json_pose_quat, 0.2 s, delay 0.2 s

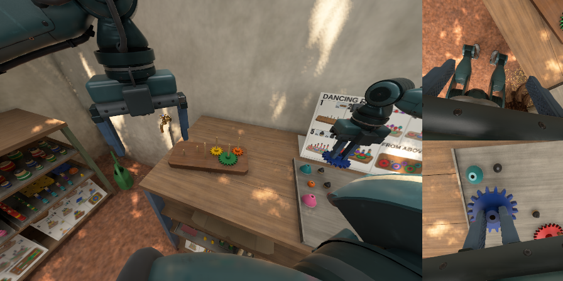R 254 -555 156, 0 0 -100, -56 -83 0, 21. L 352 -14 311, 0 0 -100, 0 -100 0, 110. Base. Camera 109 -33 483, 72 -30 -62, -39 -92 0
{"right": {"position": [0.254, -0.555, 0.156], "rotation": [0.001, 0.956, -0.292, 0.001], "gripper": 0.021}, "left": {"position": [0.352, -0.014, 0.311], "rotation": [0.000, -1.000, 0.000, 0.000], "gripper": 0.110}, "base": [0.000, 0.000, 0.000]}

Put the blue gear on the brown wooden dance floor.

{"right": {"position": [0.310, -0.482, 0.171], "rotation": [0.000, 0.967, -0.253, 0.001], "gripper": 0.015}}
